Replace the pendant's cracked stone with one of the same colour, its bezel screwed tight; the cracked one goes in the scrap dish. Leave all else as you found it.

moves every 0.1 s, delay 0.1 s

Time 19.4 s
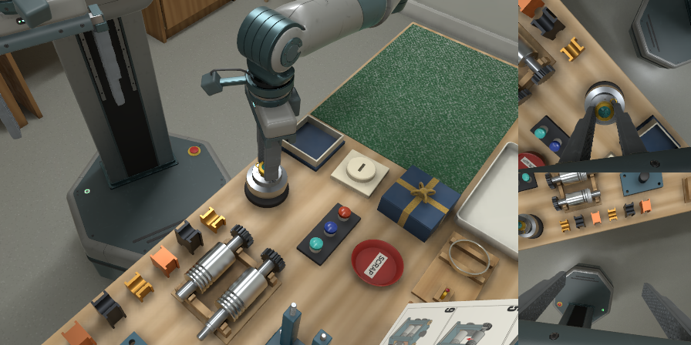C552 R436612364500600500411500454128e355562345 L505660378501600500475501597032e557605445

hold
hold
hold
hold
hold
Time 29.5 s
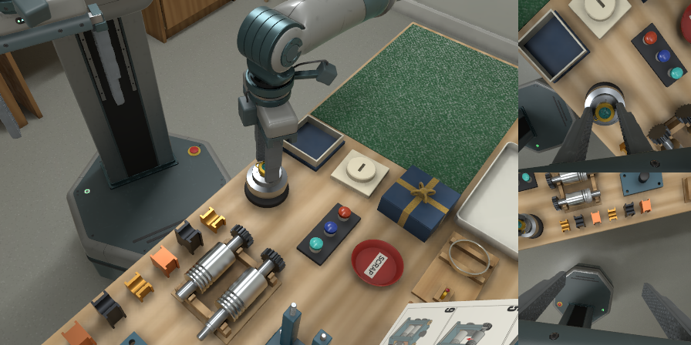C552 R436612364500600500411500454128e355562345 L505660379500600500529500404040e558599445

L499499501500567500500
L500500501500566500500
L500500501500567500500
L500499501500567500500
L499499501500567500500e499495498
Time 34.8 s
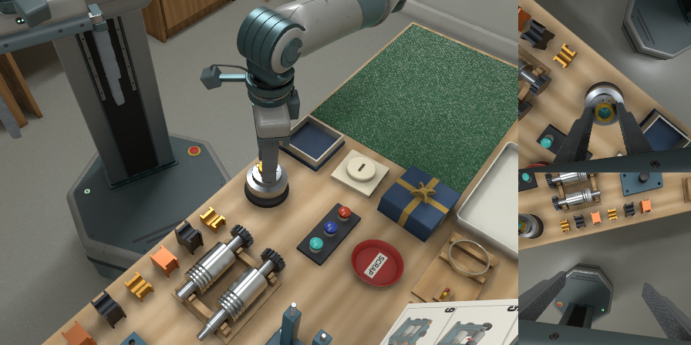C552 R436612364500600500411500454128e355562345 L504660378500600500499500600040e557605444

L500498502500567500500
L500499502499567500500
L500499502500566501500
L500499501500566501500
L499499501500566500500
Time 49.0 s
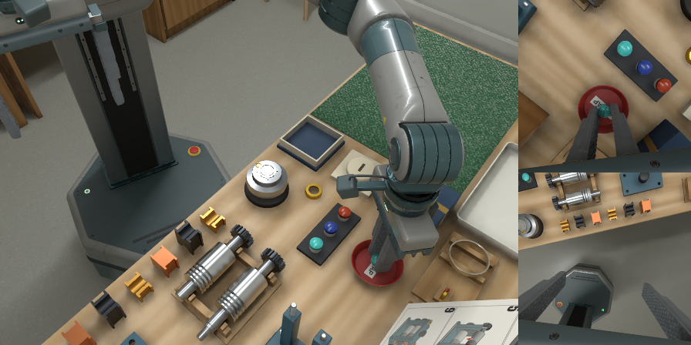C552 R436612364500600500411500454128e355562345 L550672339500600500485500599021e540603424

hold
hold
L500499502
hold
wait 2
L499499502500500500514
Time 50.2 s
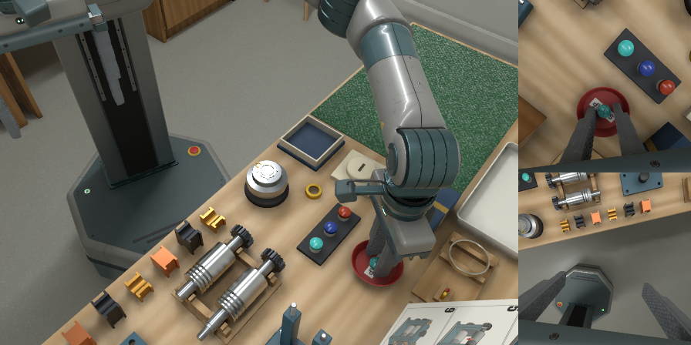C552 R436612364500600500411500454128e355562345 L550674339500600500485500599030e540604424

L492477503
L481473507
L467479511500500500505
L455489514
L452499515500500500503
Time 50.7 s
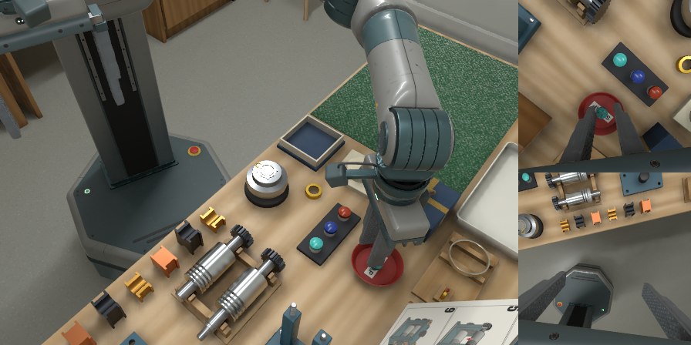C552 R436612364500600500411500454128e355562345 L544666340500600500485500599035e543601427

L454503513
L462502511
L471501509
L481500507
hold
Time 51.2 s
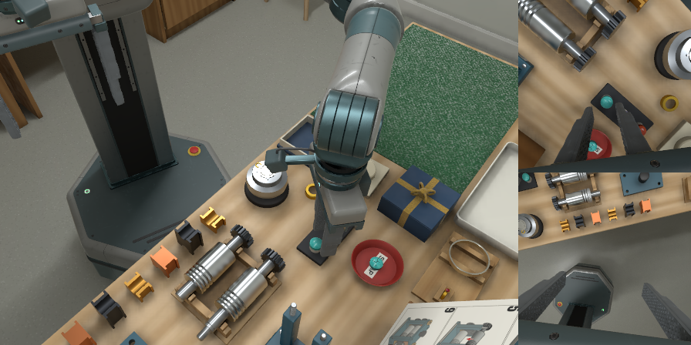C552 R436612364500600500411500454128e355562345 L526666346501600499485501599038e545604430

hold
hold
hold
L500503500500500501494
L501507500
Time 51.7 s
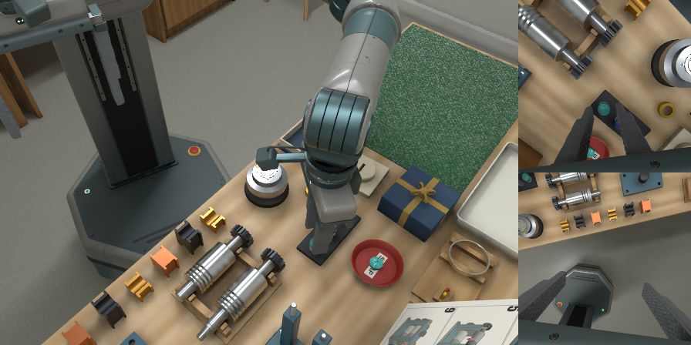C552 R436612364500600500411500454128e355562345 L524666347500600500485500599038e545604430

L502511500
L501510500
L500506500
L500502501
hold
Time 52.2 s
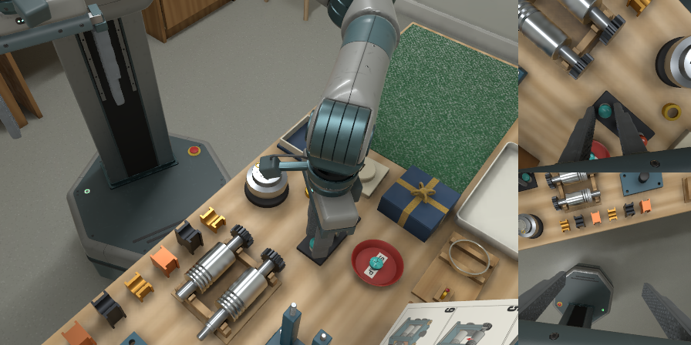C552 R436612364500600500411500454128e355562345 L525670346499600500485500599032e545606430

L500499501500500499468
hold
L499499501
hold
hold
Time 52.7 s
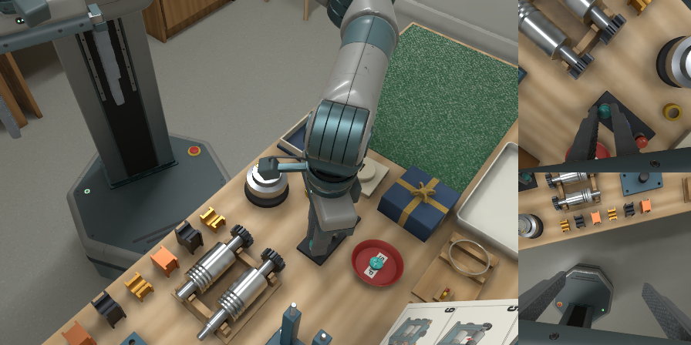C552 R436612364500600500411500454128e355562345 L525671346500600500485500599021e545606430

hold
L500494501
L500490501
L500487501
L500488501
L500491501
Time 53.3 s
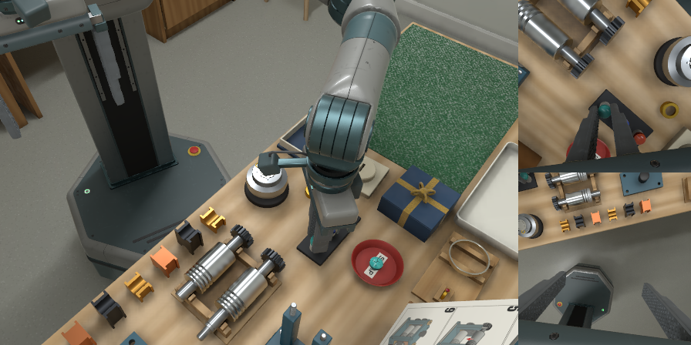C552 R436612364500600500411500454128e355562345 L525668346500600500485500599021e545605430

hold
L499498501
hold
hold
L496495507
L491489514
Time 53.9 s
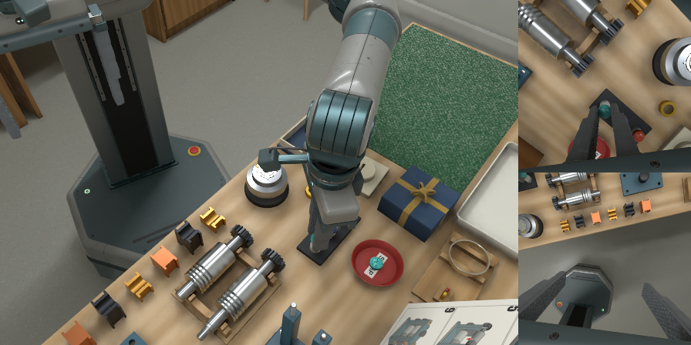C552 R436612364500600500411500454128e355562345 L525666346500600500485500599021e545604429

L485481523
L479475531
L474475539
L471479544
L469485548
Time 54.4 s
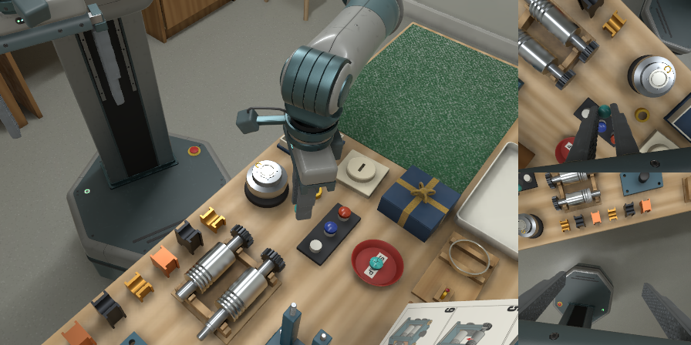C552 R436612364500600500411500454128e355562345 L517658358501600499485501599021e550602435

L470491548e513499518
L473495542
L478499534
L485505523
L491509514
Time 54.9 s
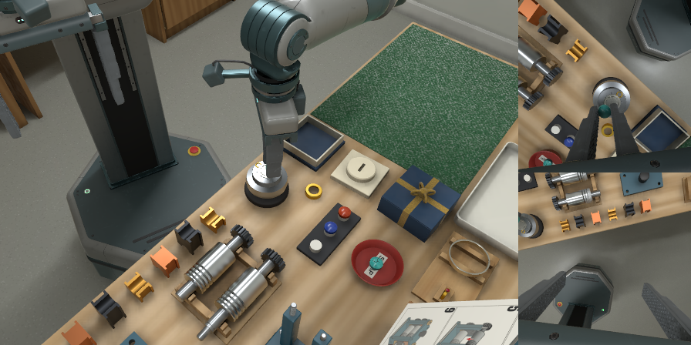C552 R436612364500600500411500454128e355562345 L506655376501600499485501599021e556601443

L496508507
L498504503
hold
hold
L500501501
L501504500
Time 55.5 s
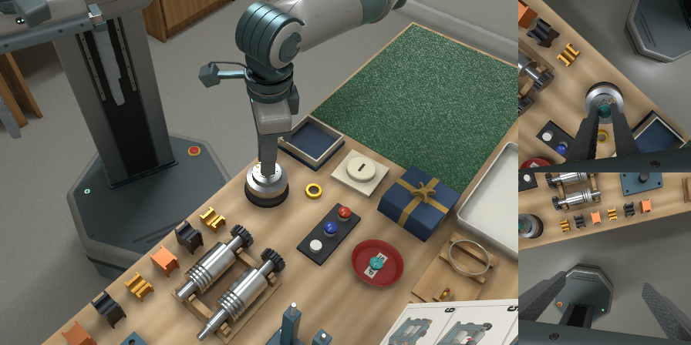C552 R436612364500600500411500454128e355562345 L504658378500600500485500599021e557603444

L501505500
L501504501
hold
hold
hold
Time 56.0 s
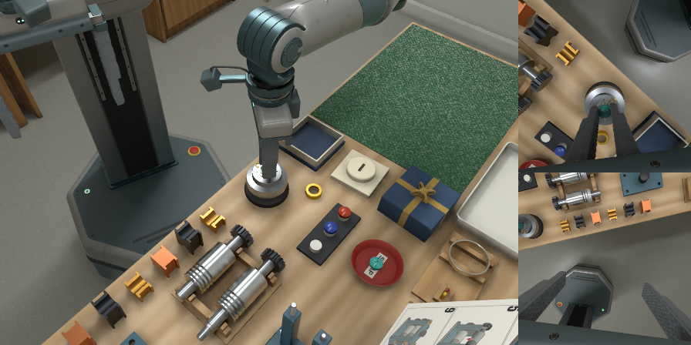C552 R436612364500600500411500454128e355562345 L505660378500600500485500599021e557604445

L500500501500500500514
L500500501500500500512
hold
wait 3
L501489501
L506480501500500500507
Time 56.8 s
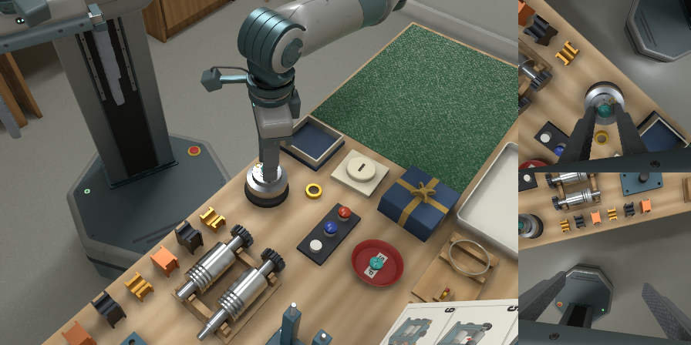C552 R436612364500600500411500454128e355562345 L505660378500600500485500599033e557604445

L523479500
L540488499500500500506
L552504498
L551519498
L537533499
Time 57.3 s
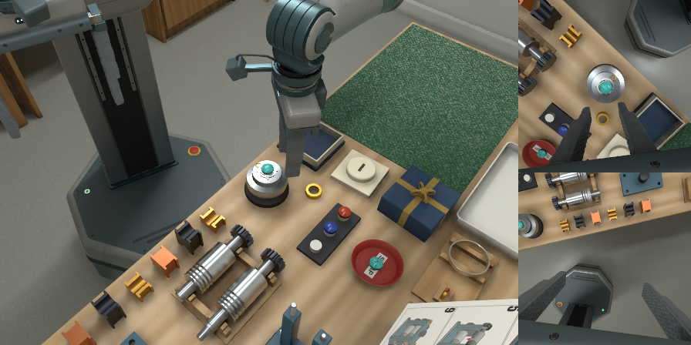C552 R436612364500600500411500454128e355562345 L514654378500600500485500599046e560601450

L520539500
L507535500
L501527500
L499515501
L499506501
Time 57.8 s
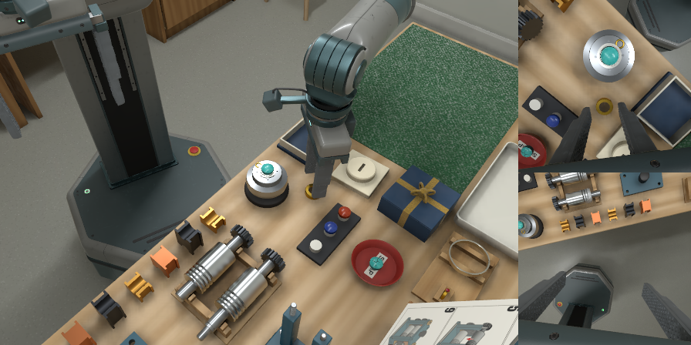C552 R436612364500600500411500454128e355562345 L527670377500600500485500599046e562608454

hold
hold
L500504500500500500496
L500508500
L500511501
